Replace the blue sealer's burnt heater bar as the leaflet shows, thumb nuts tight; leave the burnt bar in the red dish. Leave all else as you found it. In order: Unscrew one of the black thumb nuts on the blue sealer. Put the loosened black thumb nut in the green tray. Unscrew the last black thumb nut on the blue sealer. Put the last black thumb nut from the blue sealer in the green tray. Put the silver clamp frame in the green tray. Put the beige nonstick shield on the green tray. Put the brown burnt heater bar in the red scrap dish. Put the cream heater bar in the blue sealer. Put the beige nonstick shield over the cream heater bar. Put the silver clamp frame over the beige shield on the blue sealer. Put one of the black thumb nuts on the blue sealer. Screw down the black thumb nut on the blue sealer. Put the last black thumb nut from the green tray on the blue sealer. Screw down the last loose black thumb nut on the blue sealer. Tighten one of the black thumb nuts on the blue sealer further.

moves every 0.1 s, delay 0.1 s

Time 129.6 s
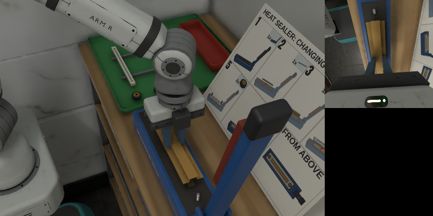C545 R499654382499600498594501533020e419554392

R491494539
R489498547
R488500552
R488500553
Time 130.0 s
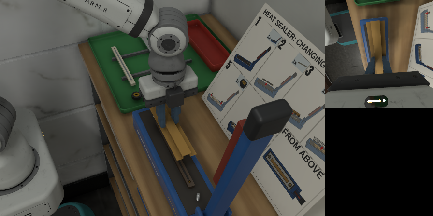C545 R496651397499600498594502533020e414553395

R488501553
R488500554501499500500
R488500555
R487499555
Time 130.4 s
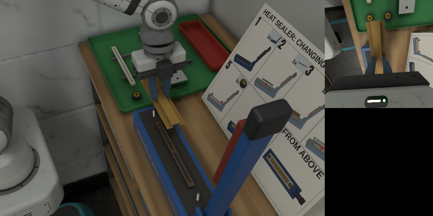C545 R492651419499600498594502534020e413552399

R487499554
R488500554
R488500554
R488499554501499501500
